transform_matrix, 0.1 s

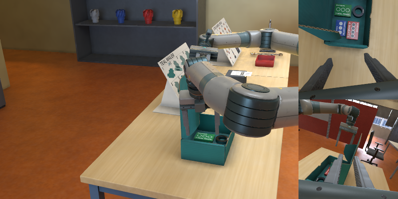R 599 -130 1061, -15 97 -19, 98 17 12, 30. L 517 213 943, 0 -29 -96, -97 -22 6, 89. Base. Camera 282 1271 1511, 35 -86 -38, -93 -35 -5
right matrix: -0.146 0.978 -0.150 0.599 0.166 0.174 0.971 -0.130 0.975 0.117 -0.187 1.061; gripper: 0.030
left matrix: 0.226 -0.974 -0.001 0.517 -0.934 -0.216 -0.286 0.213 0.278 0.065 -0.958 0.943; gripper: 0.089
base: 0.000 0.000 0.000

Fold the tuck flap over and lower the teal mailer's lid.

right matrix: -0.025 0.999 -0.047 0.607 0.061 0.048 0.997 -0.125 0.998 0.022 -0.062 1.062
left matrix: 0.073 -0.997 -0.003 0.516 -0.943 -0.068 -0.325 0.193 0.324 0.026 -0.946 0.915; gripper: 0.090
